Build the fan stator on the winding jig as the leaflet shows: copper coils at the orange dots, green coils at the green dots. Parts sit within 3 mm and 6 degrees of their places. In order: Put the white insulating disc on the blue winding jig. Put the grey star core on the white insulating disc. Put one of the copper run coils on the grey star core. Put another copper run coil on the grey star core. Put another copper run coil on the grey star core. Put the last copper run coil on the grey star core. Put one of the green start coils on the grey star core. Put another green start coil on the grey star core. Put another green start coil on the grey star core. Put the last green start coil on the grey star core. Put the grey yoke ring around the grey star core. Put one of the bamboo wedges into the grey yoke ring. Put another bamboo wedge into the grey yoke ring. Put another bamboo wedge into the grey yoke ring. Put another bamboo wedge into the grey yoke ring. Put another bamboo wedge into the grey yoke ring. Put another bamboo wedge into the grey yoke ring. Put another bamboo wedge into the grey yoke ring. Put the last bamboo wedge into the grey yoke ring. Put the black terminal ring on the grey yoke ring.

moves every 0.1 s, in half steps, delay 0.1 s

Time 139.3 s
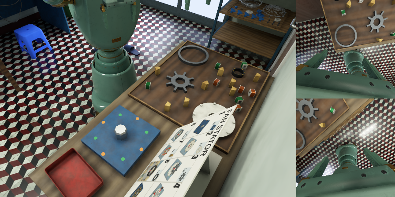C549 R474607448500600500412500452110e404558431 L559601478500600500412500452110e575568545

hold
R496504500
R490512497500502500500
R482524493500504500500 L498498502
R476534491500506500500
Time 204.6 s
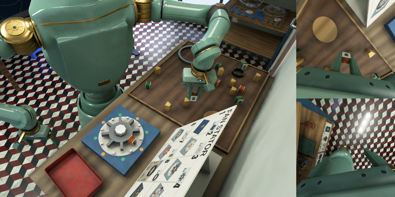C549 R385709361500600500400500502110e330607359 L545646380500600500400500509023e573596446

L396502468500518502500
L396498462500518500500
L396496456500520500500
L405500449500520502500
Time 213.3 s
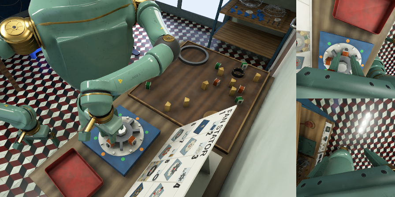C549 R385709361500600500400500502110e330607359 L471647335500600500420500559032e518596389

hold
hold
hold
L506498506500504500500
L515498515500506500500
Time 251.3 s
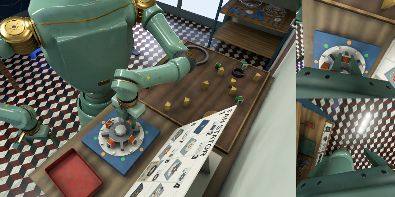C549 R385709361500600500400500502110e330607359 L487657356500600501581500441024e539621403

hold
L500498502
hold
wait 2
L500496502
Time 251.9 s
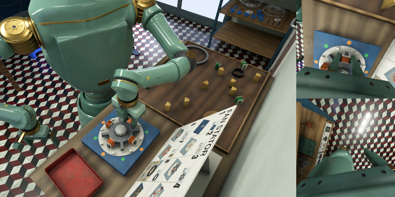C549 R385709361500600500400500502110e330607359 L487657356500600501581500441032e539621403

L500494502
L500490502
L500484502
L500478502
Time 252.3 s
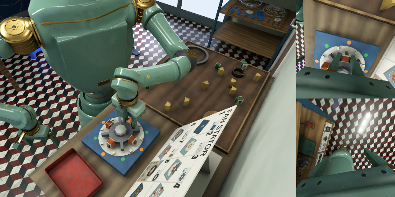C549 R385709361500600500400500502110e330607359 L487655356500600501581500441032e539619403

L500474502
L500472500
L500470500
L500476500
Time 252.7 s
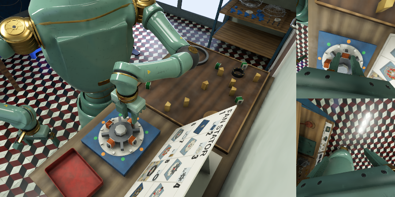C549 R385709361500600500400500502110e330607359 L487650356500600501581500441032e540615402

L500482500
L500490500
hold
hold
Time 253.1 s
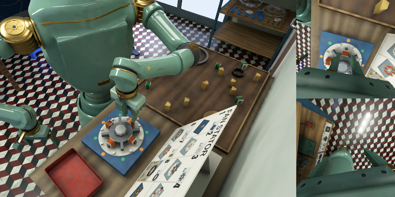C549 R385709361500600500400500502110e330607359 L487647356500600501581500441032e540612401

hold
L506498508500498500500
L515498515500494500500
L527496526498488500500
L538496534500482500504
L552498545500478500500
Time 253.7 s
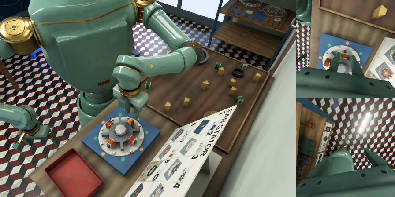C549 R385709361500600500400500502110e330607359 L491647360500600500584500446033e546610406

L563500554500474500497
L573498562500470500500e566496570
L578496568502468500500e566494580
L582498569502466500500
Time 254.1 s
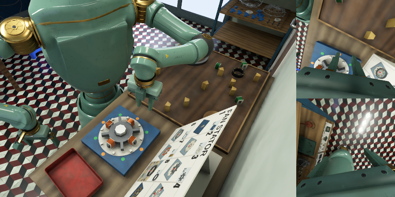C549 R385709361500600500400500502110e330607359 L503647370500600500592500462036e556610416

L584500569502464500503
L584500569502466500500
L582498571502466500496
L580496571500466498500
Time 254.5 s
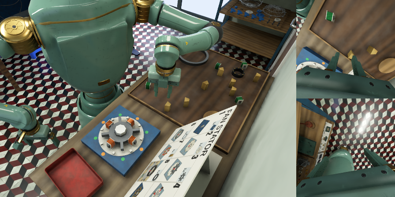C549 R385709361500600500400500502110e330607359 L520647384500600500599500485039e569608436

L582496571500466498500
L580498569502466500500
L580500569502466500500
L580500571500466500500
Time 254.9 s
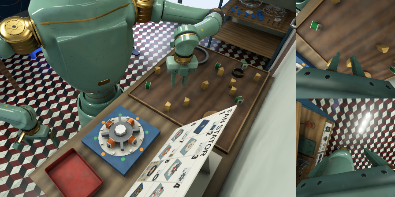C549 R385709361500600500400500502110e330607359 L537646399500600500599500510035e575605460

L580500573500466500504
L582498571500466500500
L582496569502466500497
L582496569502466498500
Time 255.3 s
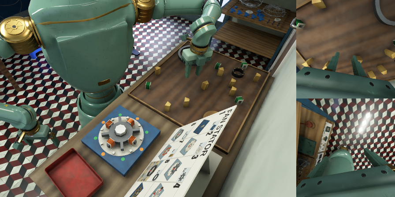C549 R385709361500600500400500502110e330607359 L554646414500600499594501535039e573600484

L578496568500466498500
L578492566500466500500
L579490564500466500500
L575492562500468500500
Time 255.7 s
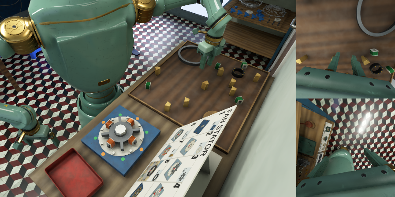C549 R385709361500600500400500502110e330607359 L573645430500600500580501560036e565591504

L569496558500470498505
L561500552500474498500
L554504545500478500497
L540516532500484500500
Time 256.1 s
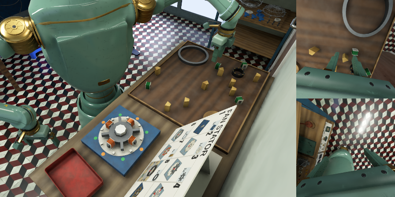C549 R385709361500600500400500502110e330607359 L588644442500600499566501575040e560588510

L525526519500490498500
L514532509
L504530504500498500500
L500524502e502510500
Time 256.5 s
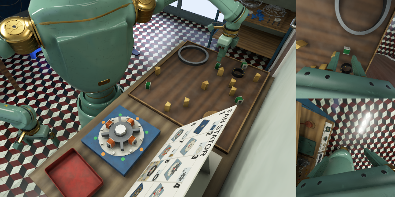C549 R385709361500600500400500502110e330607359 L592650446500600499561501579038e560588511

L500518502
L500510502500500498500
hold
hold
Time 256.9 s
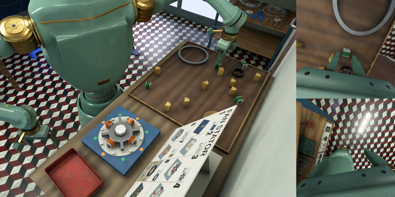C549 R385709361500600500400500502110e330607359 L593654446500600499561500580038e560589511

hold
hold
L498506500
L498514502
L500520504502500500500
